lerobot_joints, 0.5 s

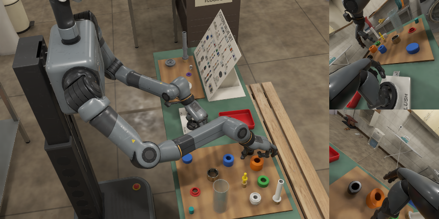R joints 31 34 -33 73 26 -53 33, 696 -268 78, 0 0 -100, 100 -1 0, 96, tips 17 -13 122, 29 106 124, 6 107 124, -13 40 67. L joints 10 13 -42 97 22 -55 -7, 493 -35 25, 2 -7 -100, -63 77 -7, 10, tips 18 -27 107, 26 -65 109, 6 -43 72, -13 -40 64. Torso joints 778. Base. Camera 283 -1166 1310, 4 71 -70, 99 -14 -8
{"right_j1.pos": 31.4, "right_j2.pos": 33.9, "right_j3.pos": -33.3, "right_j4.pos": 73.3, "right_j5.pos": 26.1, "right_j6.pos": -53.0, "right_j7.pos": 32.5, "right_grip.pos": 100, "right_thumb_x.pos": 17.0, "right_thumb_y.pos": -12.8, "right_thumb_z.pos": 121.6, "right_index_x.pos": 29.0, "right_index_y.pos": 105.7, "right_index_z.pos": 123.5, "right_middle_x.pos": 5.6, "right_middle_y.pos": 107.2, "right_middle_z.pos": 124.3, "right_ring_x.pos": -13.1, "right_ring_y.pos": 40.4, "right_ring_z.pos": 66.6, "left_j1.pos": 10.1, "left_j2.pos": 12.7, "left_j3.pos": -41.8, "left_j4.pos": 96.9, "left_j5.pos": 21.9, "left_j6.pos": -54.7, "left_j7.pos": -6.6, "left_grip.pos": 10, "left_thumb_x.pos": 17.6, "left_thumb_y.pos": -27.5, "left_thumb_z.pos": 107.3, "left_index_x.pos": 25.6, "left_index_y.pos": -64.8, "left_index_z.pos": 108.9, "left_middle_x.pos": 5.6, "left_middle_y.pos": -43.2, "left_middle_z.pos": 72.3, "left_ring_x.pos": -13.1, "left_ring_y.pos": -40.1, "left_ring_z.pos": 64.4, "t1.pos": 777.9, "forward.pos": 0.0, "left.pos": 0.0, "turn_left.pos": 0.0}

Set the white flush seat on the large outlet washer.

{"right_j1.pos": 31.4, "right_j2.pos": 33.9, "right_j3.pos": -33.3, "right_j4.pos": 73.4, "right_j5.pos": 26.0, "right_j6.pos": -53.1, "right_j7.pos": 32.6, "right_grip.pos": 100, "right_thumb_x.pos": 16.9, "right_thumb_y.pos": -12.9, "right_thumb_z.pos": 121.5, "right_index_x.pos": 28.8, "right_index_y.pos": 106.0, "right_index_z.pos": 123.7, "right_middle_x.pos": 5.6, "right_middle_y.pos": 107.4, "right_middle_z.pos": 124.2, "right_ring_x.pos": -13.2, "right_ring_y.pos": 40.4, "right_ring_z.pos": 66.7, "left_j1.pos": 7.7, "left_j2.pos": 17.5, "left_j3.pos": -37.4, "left_j4.pos": 107.7, "left_j5.pos": 23.1, "left_j6.pos": -61.7, "left_j7.pos": -4.5, "left_grip.pos": 11, "left_thumb_x.pos": 17.8, "left_thumb_y.pos": -26.9, "left_thumb_z.pos": 107.3, "left_index_x.pos": 25.7, "left_index_y.pos": -65.4, "left_index_z.pos": 108.9, "left_middle_x.pos": 5.6, "left_middle_y.pos": -43.9, "left_middle_z.pos": 74.7, "left_ring_x.pos": -13.1, "left_ring_y.pos": -40.3, "left_ring_z.pos": 66.8, "t1.pos": 777.9, "forward.pos": 0.0, "left.pos": 0.0, "turn_left.pos": 0.0}
